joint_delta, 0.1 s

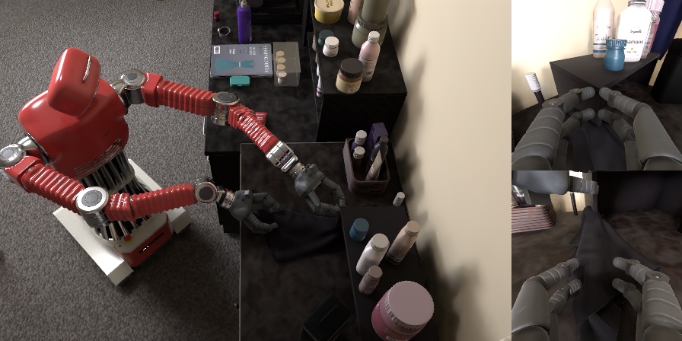R joints 113 -10 -91 50 -126 37 -43, 820 227 45, 75 49 -44, 55 -84 0, 49, tips 18 -33 147, 18 32 147, -18 32 147, -18 -32 147. L joints 107 31 -67 49 -136 31 -61, 969 343 143, 98 0 -21, 0 -100 -1, 6, tips 19 11 147, 18 -11 147, -18 -10 146, -18 10 146. Torso joints 156. Camera 1248 -284 1300, -39 40 -83, 72 70 0

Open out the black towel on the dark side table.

R500500500500500500500504t500499500i500503500m500503500r500499500 L500499500498501500499499t500500499i500500499m500500500r500500500
